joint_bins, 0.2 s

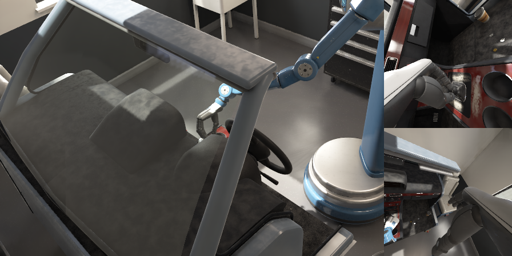R joints 108 14 -69 71 -113 98 -128, 841 4 1773, 0 0 -100, 100 0 0, 136, tips 21 -15 175, 30 148 177, 6 149 178, -18 150 173, -40 147 146. L joints 36 5 -25 39 -27 -47 27, 895 311 903, -1 50 -87, -100 -1 1, 8, tips 21 -52 177, 30 -81 178, 6 -81 178, -17 -77 171, -39 -85 155. Torso joints 755. Camera 671 2044 2513, 13 -74 -66, -99 -6 -13

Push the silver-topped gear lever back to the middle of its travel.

128 128 128 128 128 128 128 255 128 128 128 128 128 128 128 128 128 128 128 128 128 128 128 131 128 128 121 128 131 129 15 128 128 128 128 128 128 128 128 128 128 126 128 128 128 128 128
